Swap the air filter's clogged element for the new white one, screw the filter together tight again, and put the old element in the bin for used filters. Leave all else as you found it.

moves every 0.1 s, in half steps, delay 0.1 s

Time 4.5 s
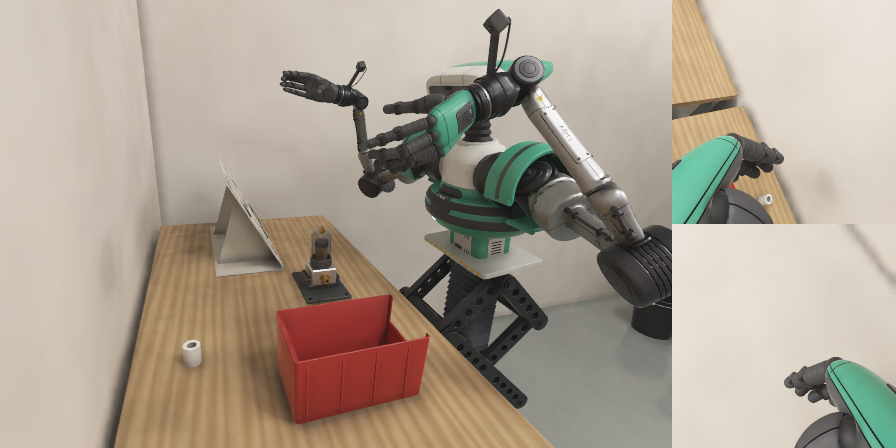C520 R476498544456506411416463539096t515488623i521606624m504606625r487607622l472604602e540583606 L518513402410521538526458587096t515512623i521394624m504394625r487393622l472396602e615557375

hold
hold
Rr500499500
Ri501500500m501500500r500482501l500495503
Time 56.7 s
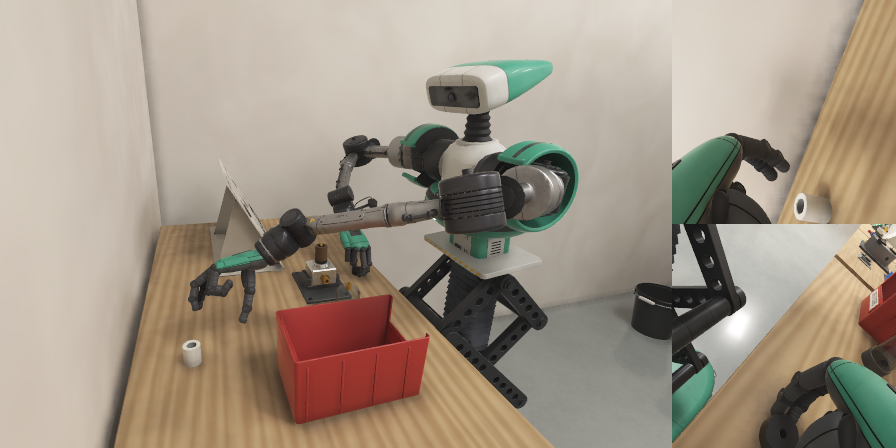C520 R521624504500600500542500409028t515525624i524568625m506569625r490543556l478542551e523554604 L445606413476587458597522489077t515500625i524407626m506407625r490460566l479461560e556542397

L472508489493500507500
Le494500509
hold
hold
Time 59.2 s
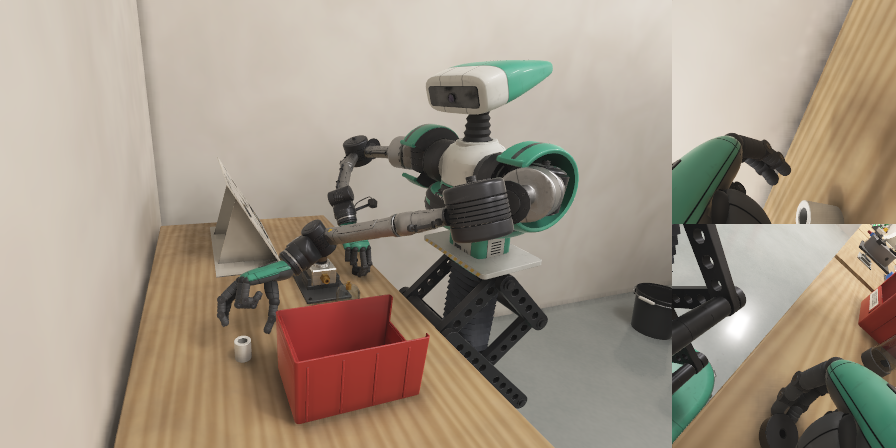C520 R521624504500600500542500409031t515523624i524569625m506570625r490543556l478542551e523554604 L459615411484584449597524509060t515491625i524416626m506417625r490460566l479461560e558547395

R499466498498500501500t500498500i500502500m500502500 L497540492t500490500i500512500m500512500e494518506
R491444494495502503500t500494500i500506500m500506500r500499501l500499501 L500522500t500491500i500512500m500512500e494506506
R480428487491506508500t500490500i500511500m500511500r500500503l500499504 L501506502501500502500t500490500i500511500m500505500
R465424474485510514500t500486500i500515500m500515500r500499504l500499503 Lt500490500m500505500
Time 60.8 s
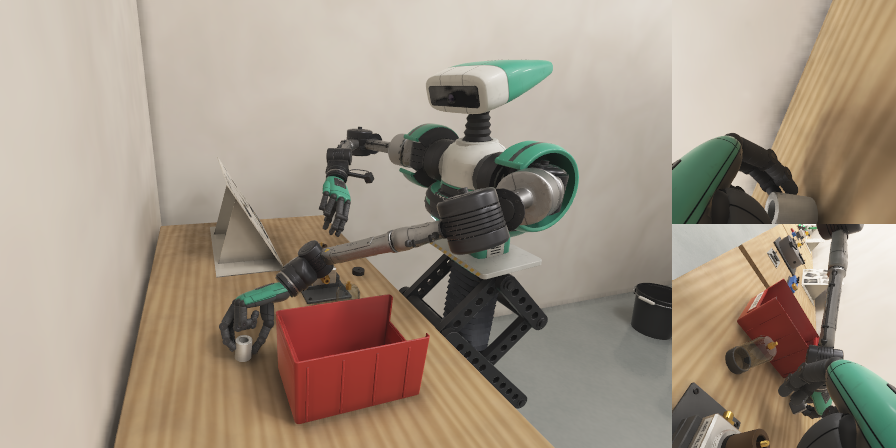C520 R500586488468591472527480406077t515501625i524593625m506593625r490540566l479539560e524546606 L459622409483585449597524509026t516476624i523436625m506434625r491460559l479460553e557549396

R500502500t500502500i500497500m500497500 Lt500483496r499499499l500499499
R493512493t500508500i500492500m500492500
R484524486t500511500i500488500m500488500
R478542480t500511500i500488500m500488500 Lr500499499l500499499
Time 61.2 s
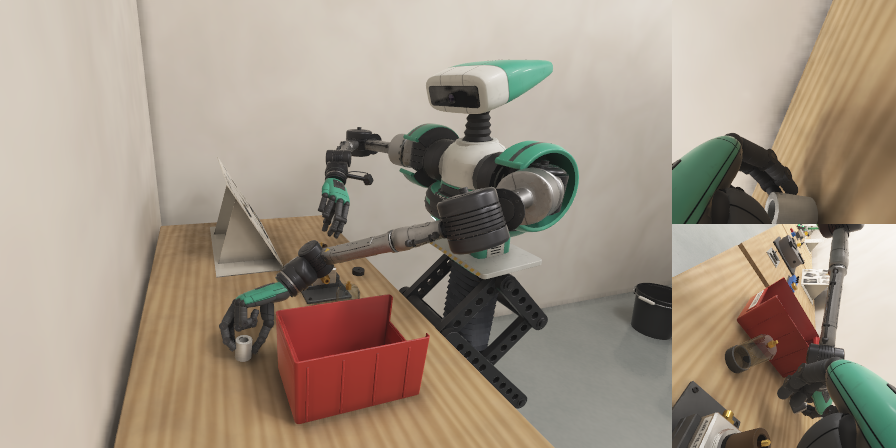C520 R498589486468591472528480406063t515507625i524585625m506586625r490540566l479539560e522547604 L459621409483585449597525509026t515476624i523436625m506434625r490459557l479459552e557549396

R477552479t500510500i500488500m500488500
R487550487t500510500i500488500m500488500
R497540495t500509500i500488500m500488500
R500520500t500510500i500495500m500495500 L501498502
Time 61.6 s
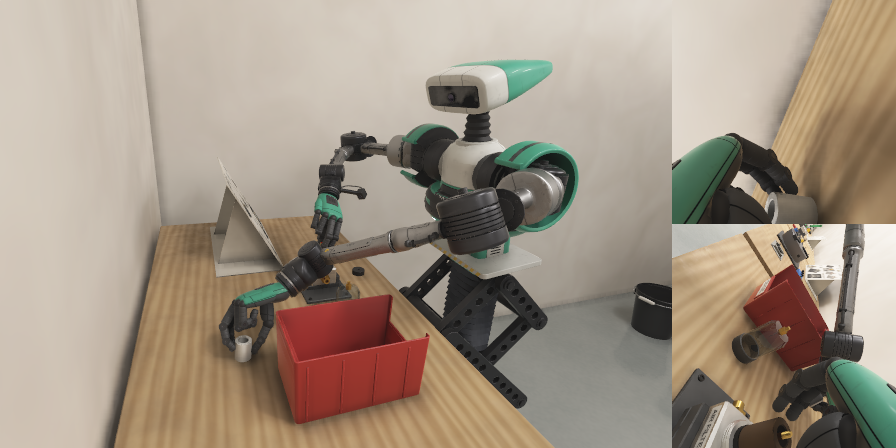C520 R495598483469591472527480406038t515518625i524572626m506572625r490540566l479539560e519549601 L459622409483585449597524509026t515476624i523436625m506434625r490458556l478458551e557549396

R501506502t500509500i500495500m500495500
Rt500503499i500497499m500497499
Rt500508498i499494499m500493498r500500497l500500498
Rt501515495i499491497m500490496l501500497
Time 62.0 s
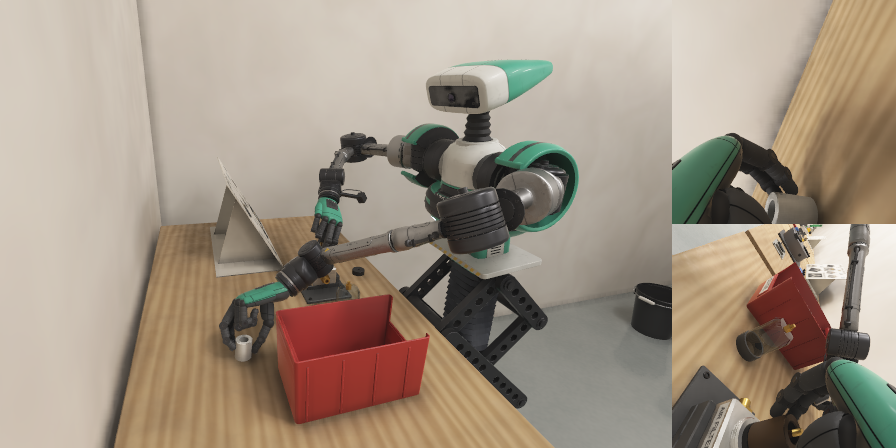C520 R495600484468590472527480406028t515523624i524566625m506567625r490541566l478539559e519550601 L459621409483585449597525509026t515476624i523436625m506434625r490458556l478458551e557549396

Rt501517496
Rt502518495i499491498m500490497r500500497l501501497
hold
Rr499500497l500500498
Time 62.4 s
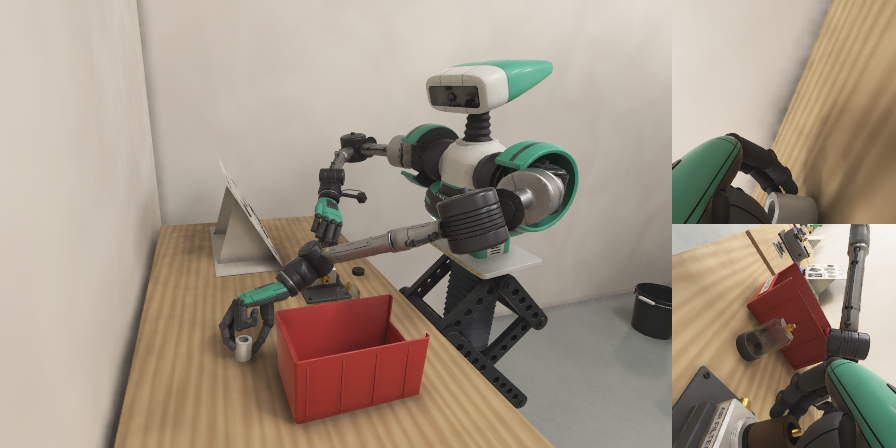C520 R495600484468590472527480406026t515524624i524564625m506566625r491540562l479540555e519550601 L459621409483585449597525509026t515476624i523436625m506434625r490458556l478458551e557549396

Rr499500497l500500498
hold
Rt501517496r500501497l500501498
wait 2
R500484500t501515496i499493498m500492497r500501498l500501498
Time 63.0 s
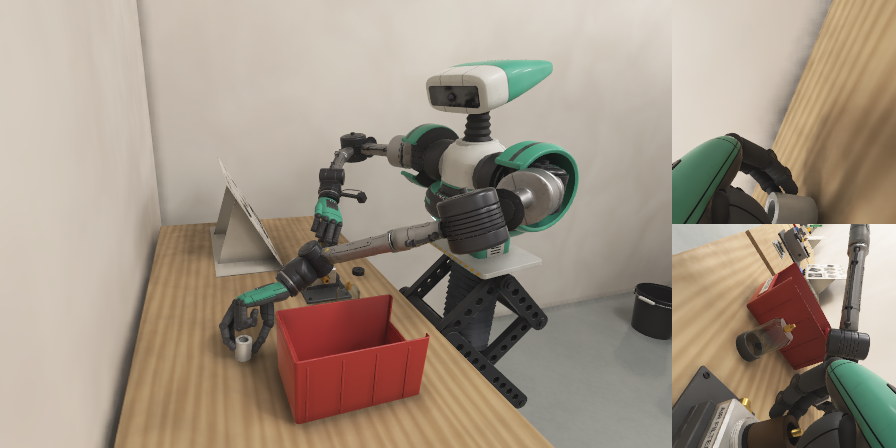C520 R495600484468590472527480406026t515524624i524564625m506566625r490541557l478541552e519550601 L459621409483585449597525509026t515476624i523436625m506434625r490458556l478458551e557549396

R500462500 L500496500
R498438501t501514496r500501499 L500480500
R496424509500502500500t501514497r500502499e507472507 L503462505
R485434537502512499500 L513444525499508498500
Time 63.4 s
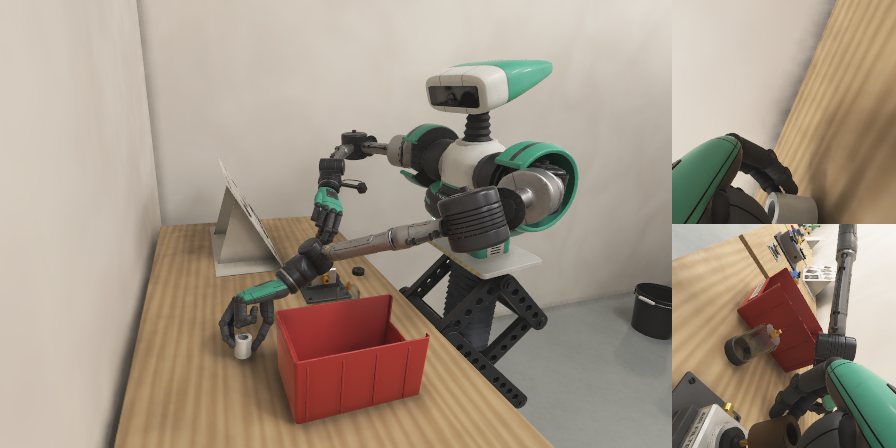C520 R495590484468590472527480406026t515524624i524564625m506566625r490542556l478542551e520549601 L459619409483585449597525509026t515476624i523436625m506434625r490458556l478458551e558548396

R475458565502522499500t501516496 L524434546499516498500
R467486584502526499500 L534438570499524498500e521460485
R467510591502526499500 L542454587501530497500e517462489
R467534587501526497500 L545460592500532496500e515470491
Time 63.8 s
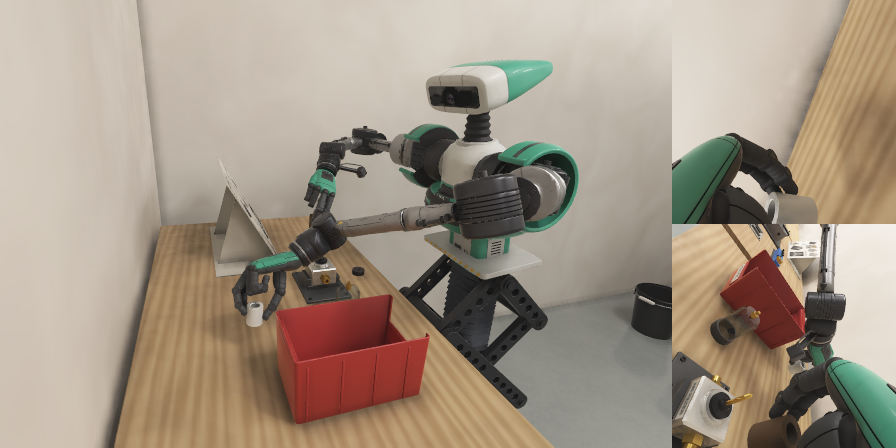C520 R488584501464591478510481402026t515524624i524564625m506565625r490543555l478542551e532546612 L465605423475584452597524492026t515476624i523436625m506434625r490458556l478458551e562539392

R470552580502524496500 L546464589500532496500e515474491
R472564572503522498500 L544462590501534494500
R475570565503522501500 L543460591501534494500
R477576561502520499500 L545460592500532496500
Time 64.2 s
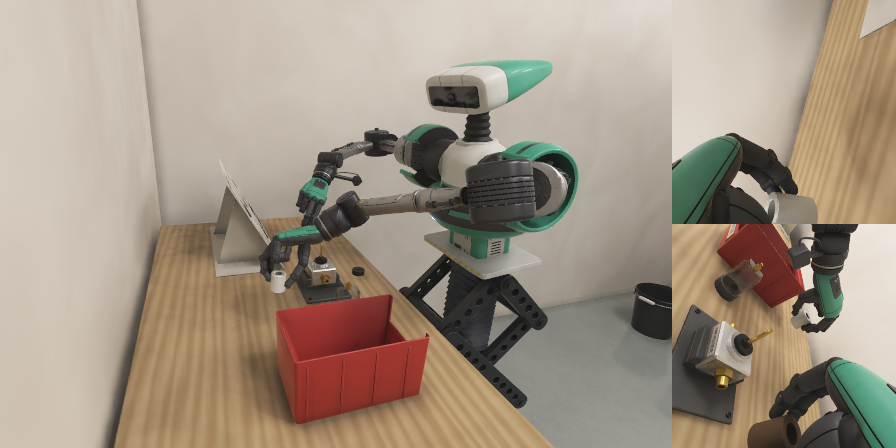C520 R482597517463592486493482402026t515524624i524564625m506565625r490543555l478542551e544548619 L475597443467585459593521469026t515476624i523436625m506434625r490458556l478458551e564534391

R478578559502518499500 L545460592501532497500e500474507
R483578548502514499500 L543460591501532497500e496470509
R489576535500510500500 L543460591500534496500e494472513
R494562518500506500500 L544462590501534494500e493470516
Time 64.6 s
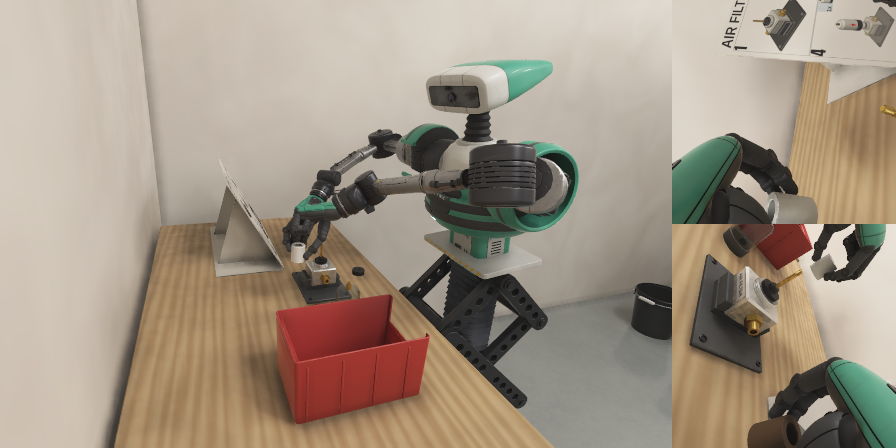C520 R478614527462592490482482403026t515524624i524564625m506565625r490543555l478542551e547549620 L484589463460586467583519447026t515476624i523436625m506434625r490458556l478458551e564529393

R499544506 L543460589502532496500
R500522500 L542466587501532497500
L539478582501530497500
L527502554501520497500
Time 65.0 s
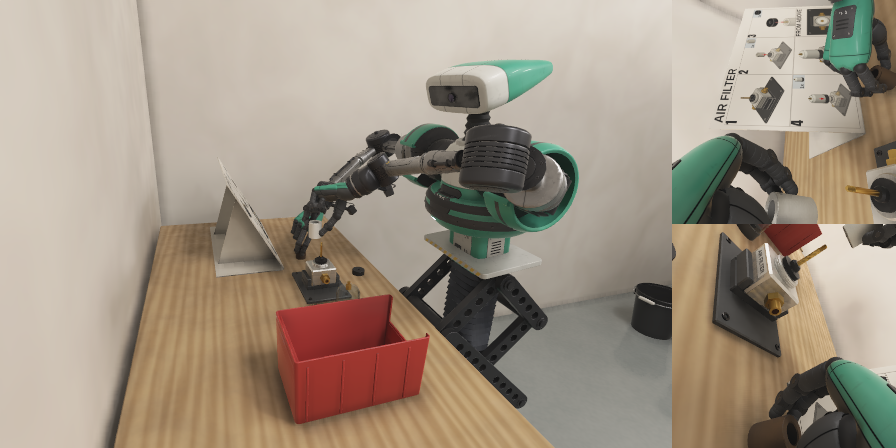C520 R477620528462592490481482403026t515524624i524564625m506565625r490543555l478542551e545549619 L492582480455586476570517431026t515476624i523436625m506434625r490458556l478458551e562524396

L511524526
R500502500 L503522508500502500500
L500510500500502500500
hold
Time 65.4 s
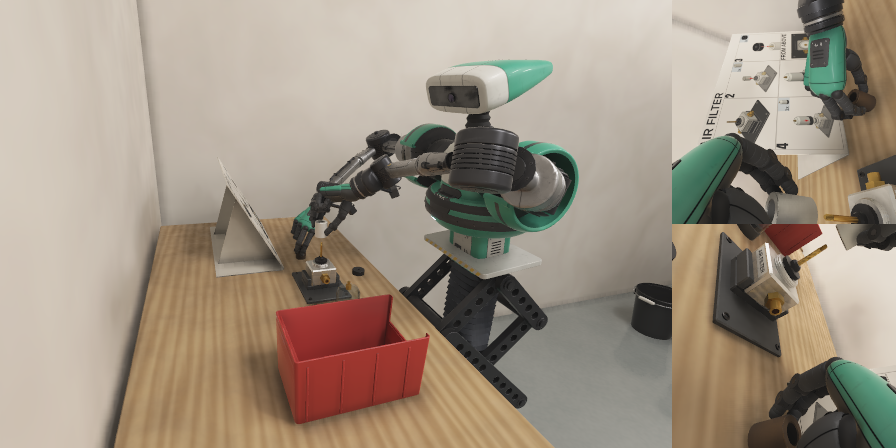C520 R477620528462592490481482403026t515524624i524564625m506565625r490543555l478542551e545549619 L495585485455587479566517426026t515476624i523436625m506434625r490458556l478458551e559526399

Rt502516496
L500502500
L503514501e497504502
L504530500501500502500e494514501
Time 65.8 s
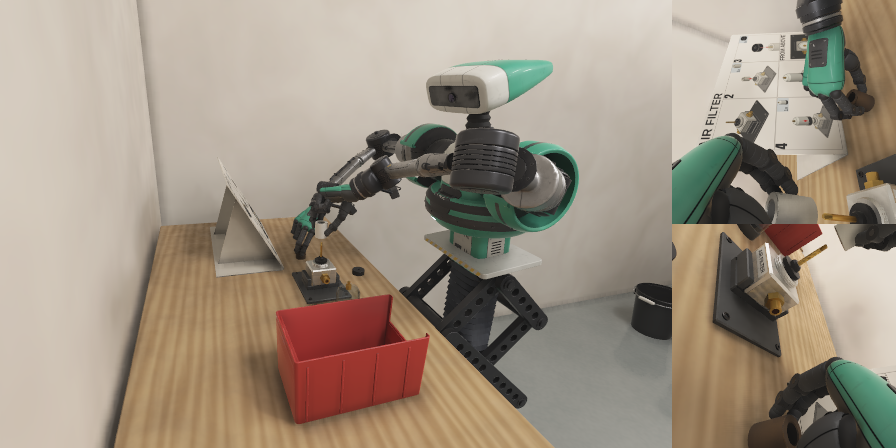C520 R477620528462592490481482403026t516524624i524564625m506565625r490543555l478542551e545549619 L495586485455587479566517426026t515476624i523436625m506434625r490458556l478458551e559526398

L503544501e488524503
L503552501
L500548500
L500538500
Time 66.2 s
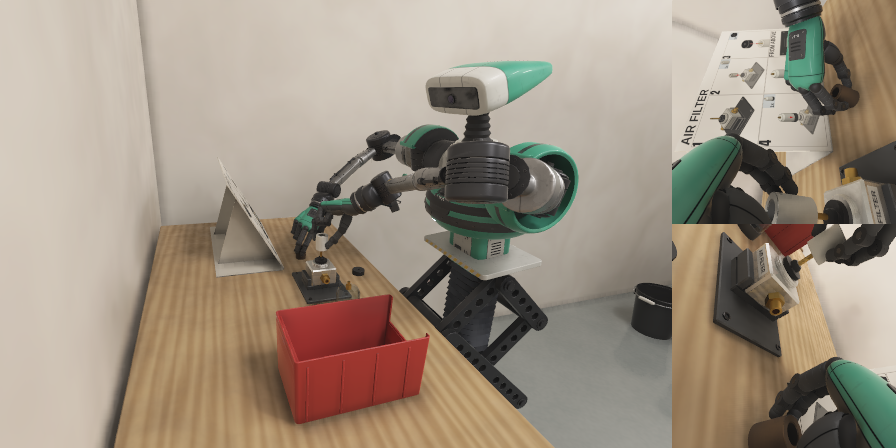C520 R477620528462592490481482403026t516524624i524564625m506565625r490543555l478542551e546550619 L495597485454587480565518426026t515476624i523436625m506434625r490458556l478458551e556532399

L500522500
L500506500
hold
L500500500
hold
L500504500
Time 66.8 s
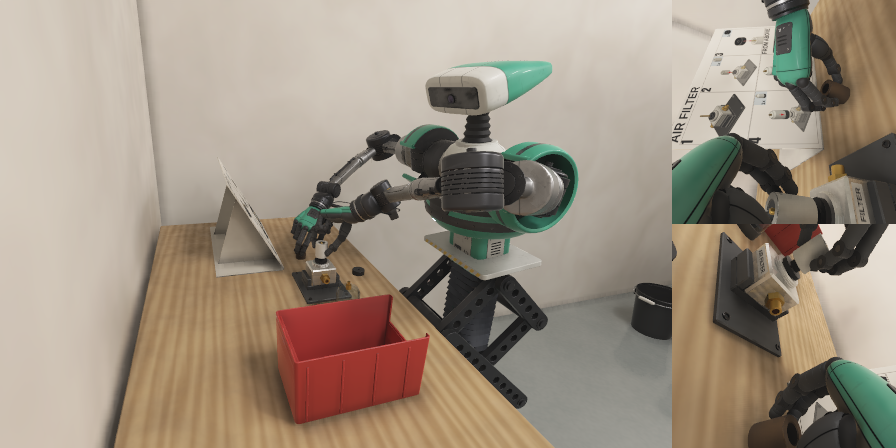C520 R477620528462592490481482403026t516524624i524564625m506566625r490543555l478542551e546550619 L495600485454587480565518426026t515476624i523436625m506434625r490458556l478458551e556534399

L500506500
L500508500
L500508500
L500510500
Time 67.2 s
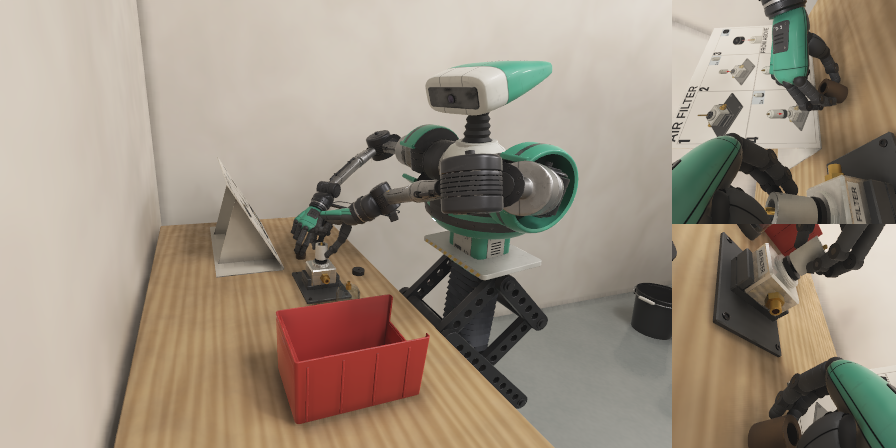C520 R477620528462592490481482403026t516524624i524564625m506566625r490543555l478542551e546550619 L495601485454587480565518426026t515476624i523436625m506434625r490458556l478458551e555535399

L500510500
L500510500
R500500500 L500500500
Lt501483496m500510496r500499500
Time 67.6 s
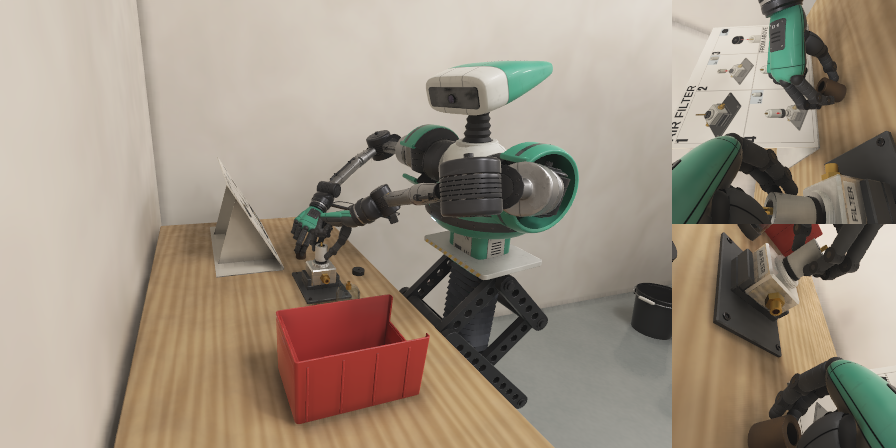C520 R478620528462592490481482403026t516524624i524564625m506565625r490543555l478542551e546550619 L495602485454586480566518427026t514476624i523436625m506434625r490458556l478458551e555536399

hold
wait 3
Rt501515497 Lt501485497i499506499m500509497
Rt501507499i499497499m500497499 Lt500493499i500503500m500504499
Rt500499500i500501500m500501500 Lt500501500i500499500m500499500
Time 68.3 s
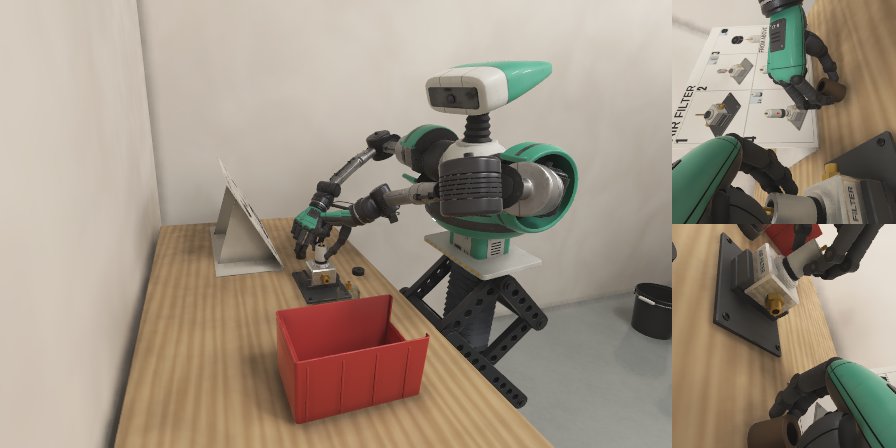C520 R477620528462592490481482403026t516524624i524564625m506565625r490543555l478542551e546550619 L495602485454587480565518426026t514476624i523436625m506434625r490457556l478458551e555536399

R500498500 L500498500
R500484500t500499500i500502500m500502500 L500482500t500501500i500498500m500498500
R500464500t500498500i500502500m500502500 L499462498500498500500t500502500i500498500m500498500
R507438496502496499500t500496500i500504500m500504500 L503442489503494498500t500504500i500496500m500496500
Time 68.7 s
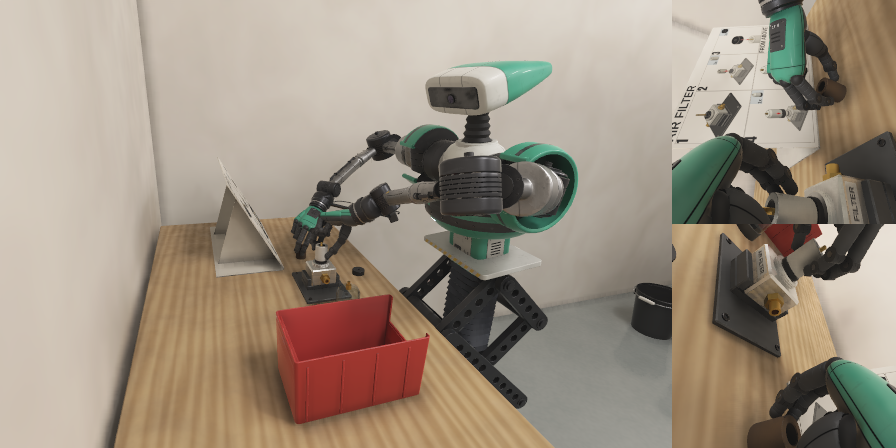C520 R477619528462592490481482403030t516522624i524566625m506567625r490543555l478542551e546550620 L495601485454587480565517426030t514478624i524435625m506432625r490457556l478458551e556535399

R517424489502490496500t500491500i500512500m500510500r500498504l500499504 L509432476506488494500t501509500i500488500m500490500r500501502l500500503
R534434479506482491500t500487500i500516500m500515500l500499503e507494503 L513448461511478491500t501513500i500483500m500485500r500502506l500501503e535468476
R549452469509474488500t499484500i500519500m500518500r500498507l501498506 L515474448513472487500t501516500i500480500m500482500r500501504l501502506
R556466465510468486500m500513500l500499502 L516486443513470487500t500517500i500481500m500482500l500501504
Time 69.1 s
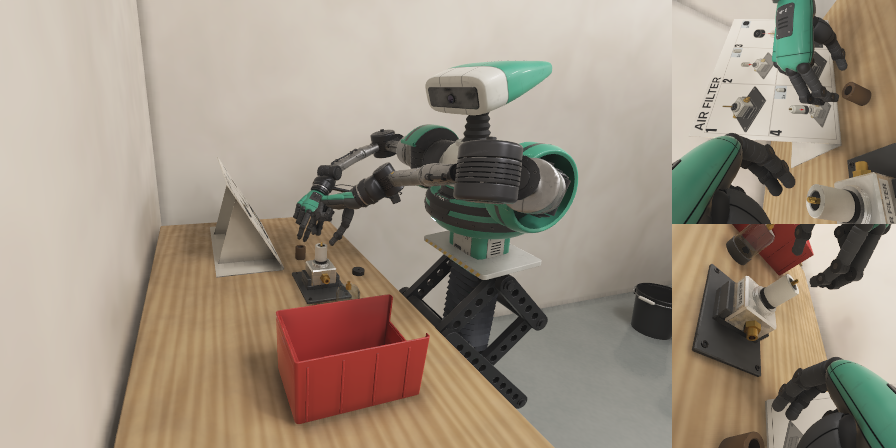C520 R481605526465593490487485402048t516514624i524577626m506577625r490542558l478541553e549548621 L497589481459589480573518434049t515487624i524423625m506422625r490458559l478459553e561529395

R559476466509468485500t500495500r500500502l501498503 L516488443513468487500t500514501i500486501m500483500r500500502l500500503
R561486465509468485500t500499500r500500502l501499503 L519490443515468486500t500510500l500500502
R559494466509468485500r500499503 L518488442515468486500i500494500
R559506466509468485500 L518488442513470487500r500500502e545496474
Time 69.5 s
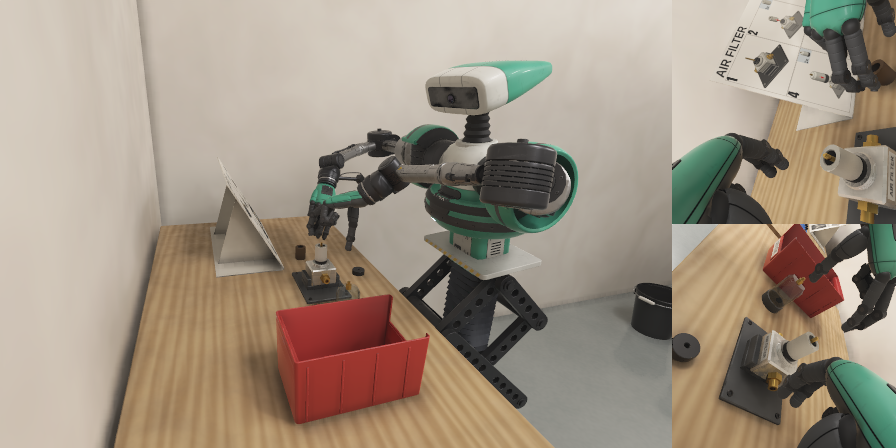C520 R495600519477597490509492401072t515503624i524590625m506590625r490541563l479539557e544548619 L501586468473595482587517454088t515506625i524403626m506401626r490459562l478460557e570529388

R559514466509468485500 L518490442513470487500l500500501
R559524466509468485500 L518490442513468487500r500500502
R559528466509468488500l500500501 L516488443515468486500
R557532467509470488500 L516488443515470486500r500501502l501501501
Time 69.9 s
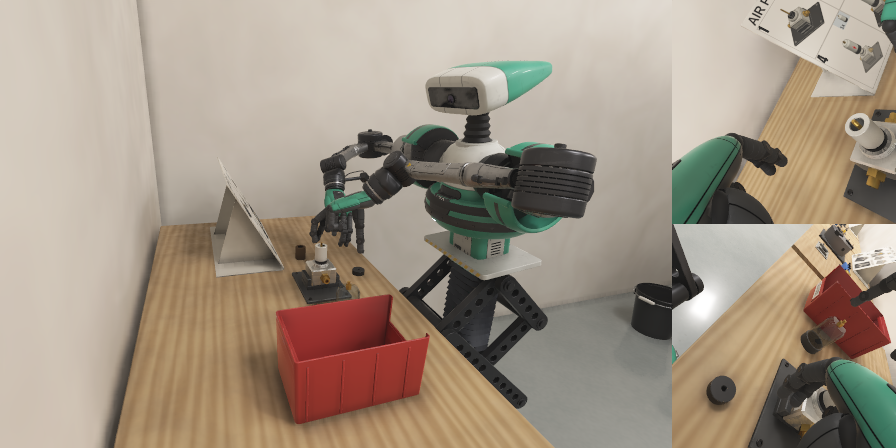C520 R508603511490599494532497405072t515503624i524590625m506590625r490540565l479539559e534549613 L505584456485598488597512477093t515507624i524399626m506400626r490459564l478460559e580530382

R554534469509472488500 L518490442513470487500
R541528475505478490500 L517500445513470487500
R529520482505486492500 L515514453511474488500
R515508491502492496500 L510528470507484493500e522512491
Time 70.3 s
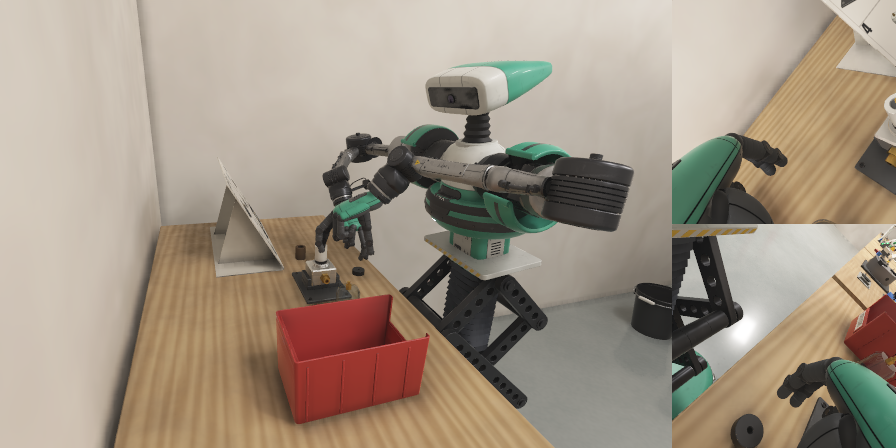C520 R520610505499600499552499414072t515503624i524590625m506590625r490540566l479539560e523552604 L510583443498600498600502503093t515507624i524399626m506400626r490460566l479461560e591533377

L504534488e506506499
R501500502 L502522499
L501508502
hold
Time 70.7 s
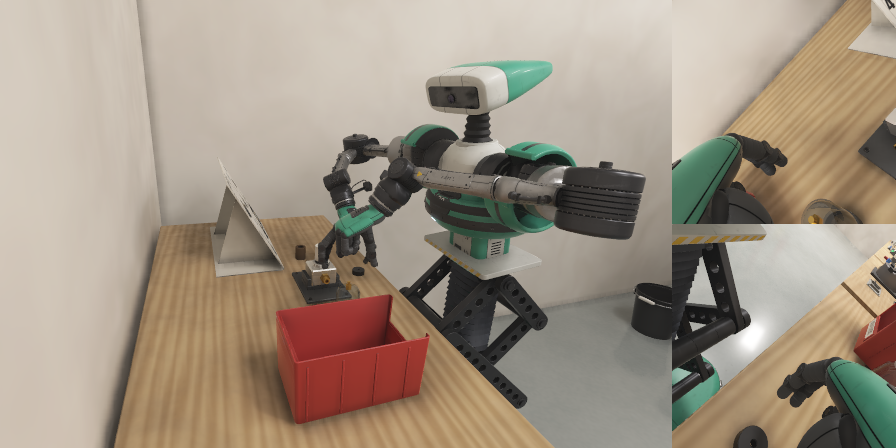C520 R521611504500600500554500416072t515503624i524590625m506590625r490540566l479539560e522552604 L511589440500600501600500507093t515507625i524399626m506400626r490460566l479461560e592534377

hold
R500512500t500503500i499497500m500497500 L500514500t500498500i500502500m500502500
R500528500t500508500i500492500m500492500 L500530500t500493500i500508500m500508500
R502542499t500512500i500488500m500488500 L500544500t500489500i500511500m500511500
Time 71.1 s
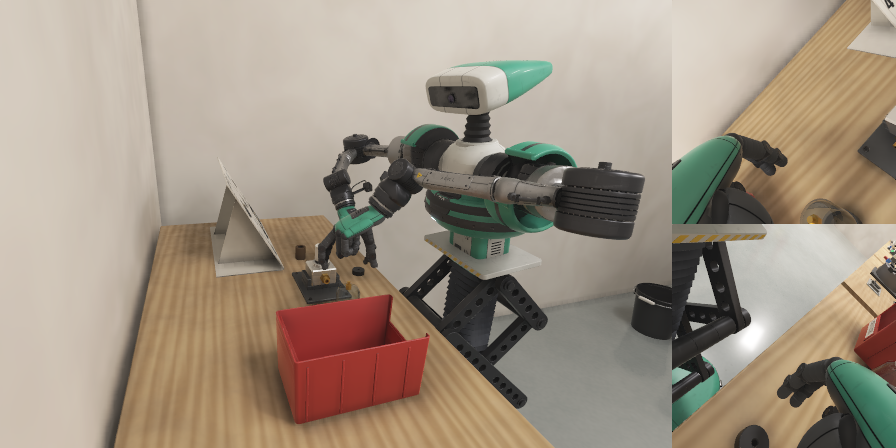C520 R521612504500600500554500416071t515503624i524589625m506590625r490540566l479539560e522552604 L511590440500600500600500507092t515507625i524400626m506400626r490460566l479461560e592535377

R502546499t500511500i500488500m500488500e494508494 L500550500t500490500i500510500m500512500
R503542501t500511500i500488500m500488500e495506496 L500554500t500490500i500510500m500512500
R500532500t500510500i500488500m500488500 L502554499t500490500i500511500m500512500
R502518499t500509500i500494500m500493500 L502544499t500490500i500510500m500512500
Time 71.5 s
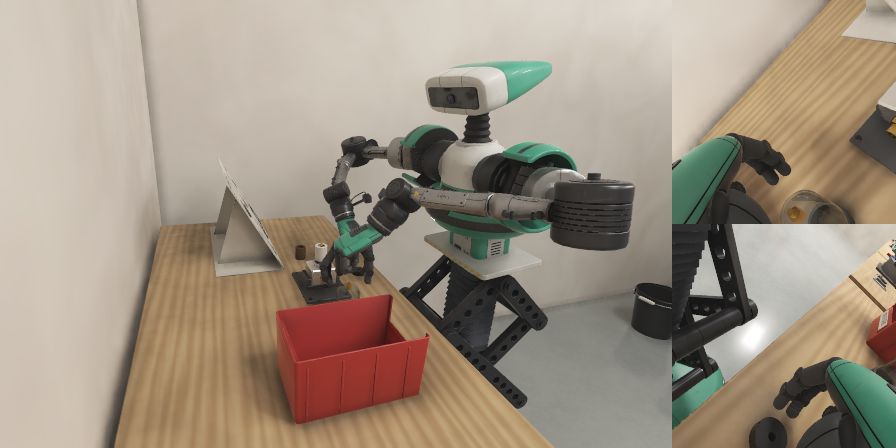C520 R521622504500600500554500416040t515518625i524573626m506573625r490540566l479539560e521555602 L511602440500600500600500507062t515493625i524415626m506416626r490460566l479461560e590540377

Rt500509500i500494500m500495500 L500534500t500491500i500510500m500505500
Rt500502499i499498499m500499499 L500520500t500492500i500505500m500501500
Rt501508498i499494498m500495498r500501498l500501498 Lt500499499i500501499m500502499
Rt502515496i499491498m500492497r500500497l501500497 Lt500492499i499504499m500507498r500500498l500499498
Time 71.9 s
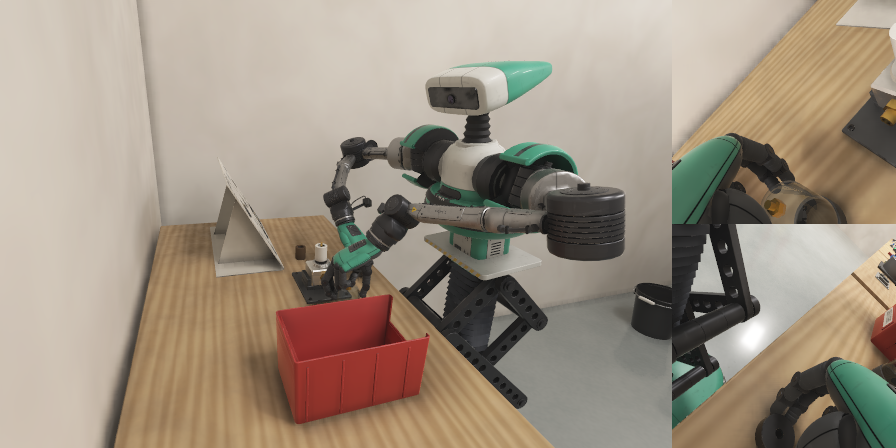C520 R521624504500600500554500416031t515522625i524568626m506569625r490540566l479539560e521555602 L511608440500600500600500507049t515487625i524423626m506422626r490460566l479461560e590542377

Rt502517496i499491498l501500497 Lt501485498i499508499m500510498r500500497l500500497
Rt502519495i499489497m500491497r500500497l501500497 Lt501483498i499509499m500510498l501500497
Ri498489497r500500497 Lt501481497i499510499m500512498r500500497l501500497
R500500500l500500498 Lt501481497r500500497
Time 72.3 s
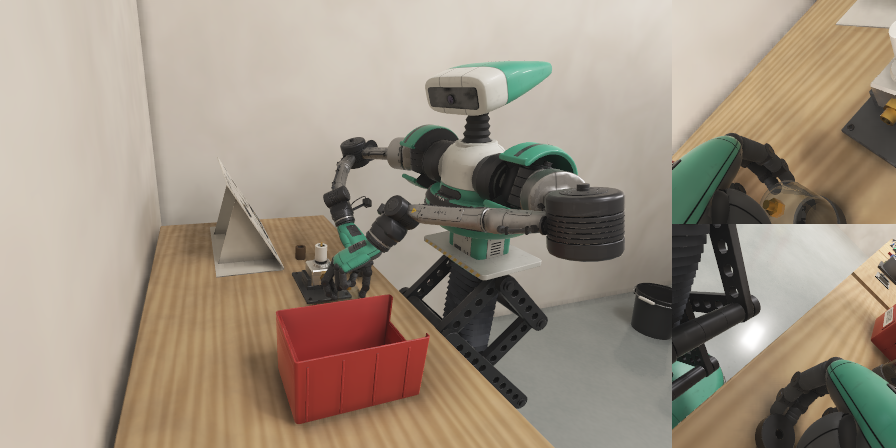C520 R521624504500600500554500416029t515523624i524567625m507567625r491540562l479539556e521555602 L511608440500600500600500507047t515486624i524424625m506424625r490460563l479461557e589542377

Rm499491497r500500497l500500498 Ll500500498
Lr500500497l500500498
Rr500501497l500501498
Lt500481497r499499497l500499498
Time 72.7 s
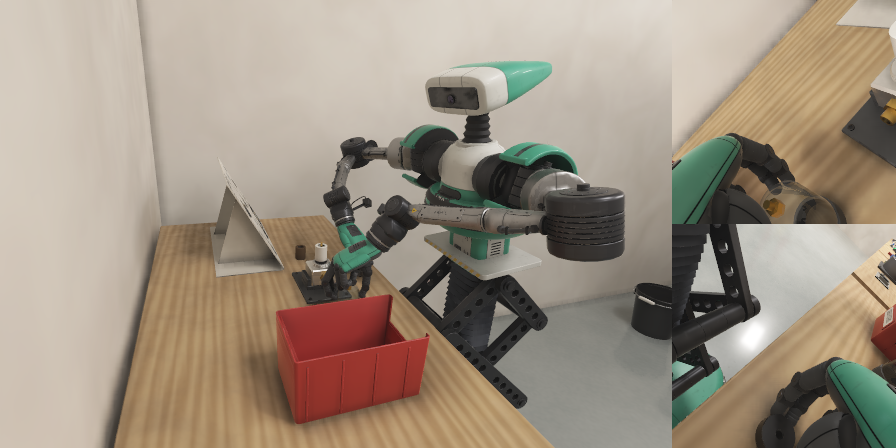C520 R521624504500600500554500416029t515523624i524567625m506567625r491540559l479539554e521555602 L511608440500600500600500507047t516486624i524425626m507424626r491460560l479461554e590542377

hold
R500498500r499501499l500501499
R500484500 Lr500499499l500499498
R497468499
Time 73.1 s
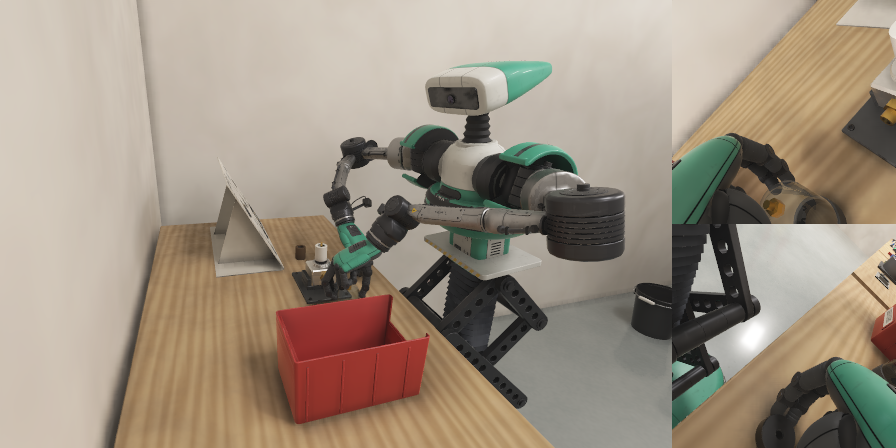C520 R521624504500600500554500416029t515523624i524567625m506567625r490541557l479541552e521555602 L511608440500600500600500507047t515486624i524425626m507424626r490459558l479460553e590542377

R491446494r500501499l500501499
R483430484 Lr500499499
R472420477500502500500
R464418473e479474478
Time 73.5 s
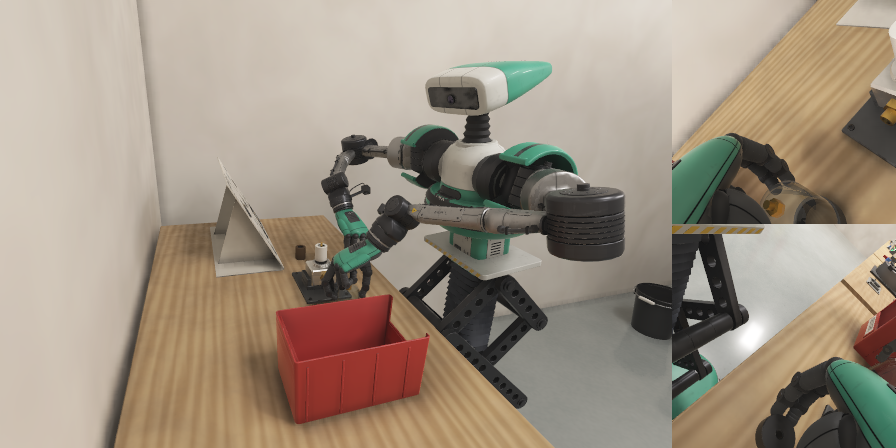C520 R519611502500600500554499416029t515523624i524567625m506567625r490542556l478542551e520553602 L511608440499600500600500507047t515486624i524425626m507424626r490458557l478459551e590542377

R459418469e473472467
R457422465e471474464
R450430461e467478455
R444440455
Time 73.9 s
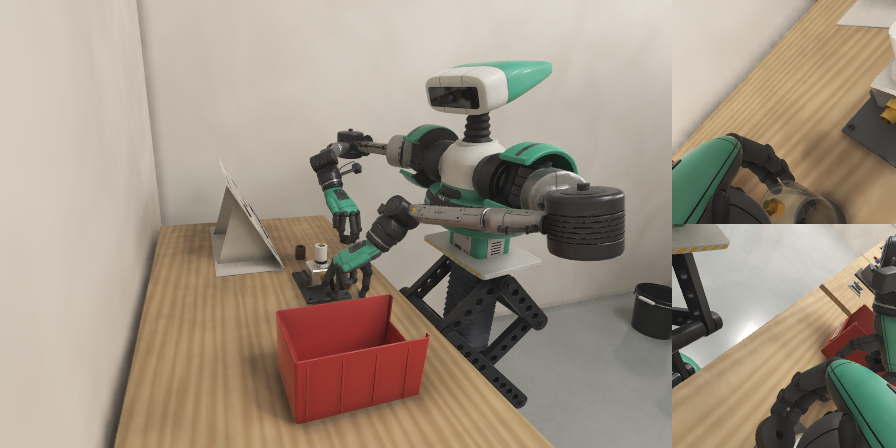C520 R508592494500600499553499415029t515523624i524567625m506567625r490542556l478542551e513546594 L511608440500600500600500507047t515486624i524425626m507424626r490458556l478459551e589542377

R440460453500502500500
R440478453
R451492462
R467498473
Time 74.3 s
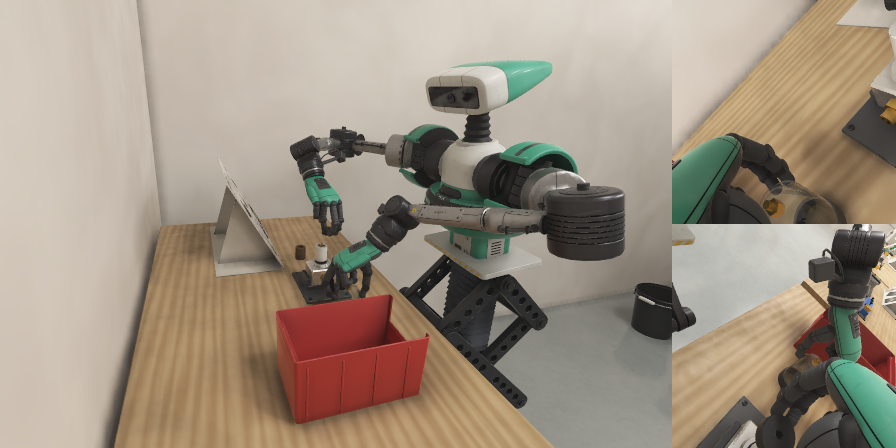C520 R496586485501600500552499415029t515523624i524567625m506567625r490542556l478542551e507545582 L511608440500600500600500507047t515486624i524425626m507424626r490458556l478459551e589542377

R483500487
R495500496
hold
hold
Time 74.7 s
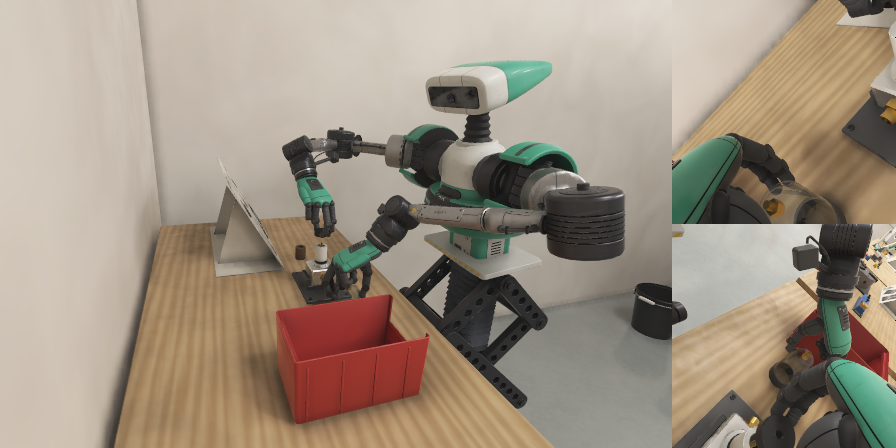C520 R494586483500600499552499415029t515523624i524567625m506567625r490542556l478542551e506545580 L511608440500600500600500507047t515486624i524425626m507424626r490458556l478459551e589542377

R500508500
R502516499
R502522499e500500500
R502520499t501518496r500501500
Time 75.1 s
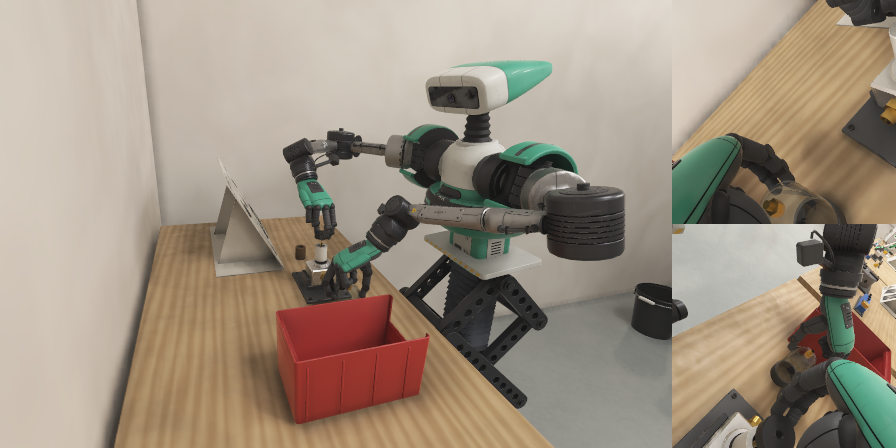C520 R494588483500600499552499415029t515523624i524567625m506567625r490542556l478542551e506546580 L511608440500600500600500507047t515486624i524425626m507424626r490458556l478459551e589542377

hold
R500504500
R500500500
hold
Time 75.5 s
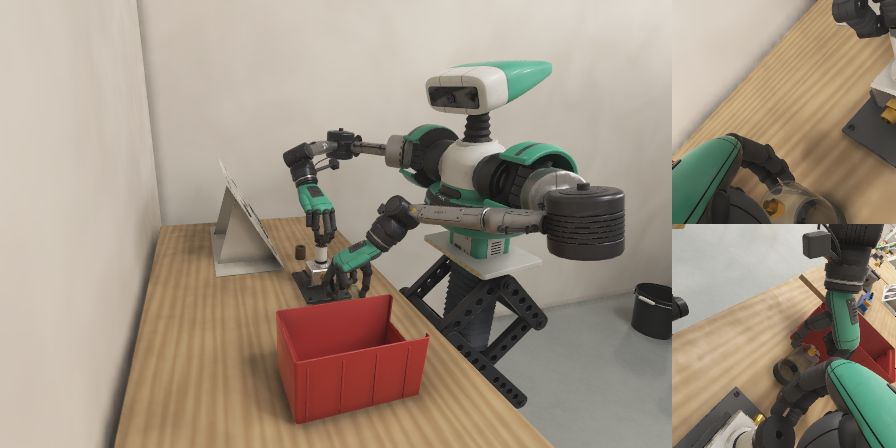C520 R494591483500600499552499415029t515523624i524567625m506567625r490543556l478542551e506546581 L511608440500600500600500507047t515486624i524425626m507424626r490458556l478459551e590542377

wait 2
R500502500
R500506500
R500508500
R500508500
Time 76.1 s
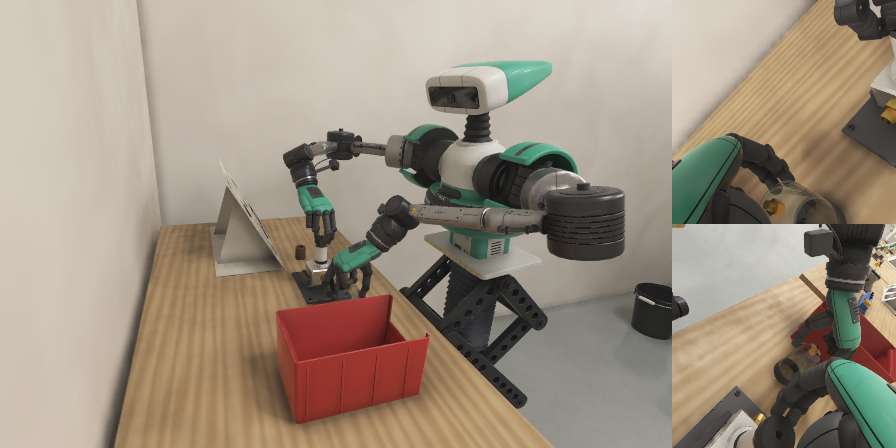C520 R494592483500600499552499415029t515523624i524567625m506567625r490543556l478542551e506546581 L511608440500600500600500507047t515486624i524425626m507424626r490458556l478459551e590542377

R500508500
R500508500
R500510500
R500514500
